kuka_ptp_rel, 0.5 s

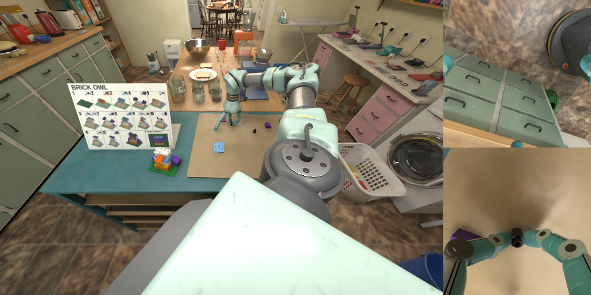R joints 85 80 -103 79 -112 86 21, 400 -605 892, 0 0 -100, -69 72 0, 74, tips 0 -15 147, 14 8 147, -89 51 134. L joints 104 80 -84 117 -129 134 -101, 359 427 1095, 0 0 -100, 0 -100 0, 142, tips 0 82 147, 71 -41 147, -71 -41 147. Torso joints 403. Base. Head -54 50. Camera 70 -63 1434, 38 -52 -77, -81 -59 0

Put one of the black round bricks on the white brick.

R: GRIP(62.6)
R: SET_thumb({thumb_x 0.0, thumb_y 2.5, thumb_z 1.0})
R: SET_index({index_x -7.0, index_y -1.6, index_z -3.0})
R: SET_middle({middle_x -6.8, middle_y 4.5, middle_z -5.8})
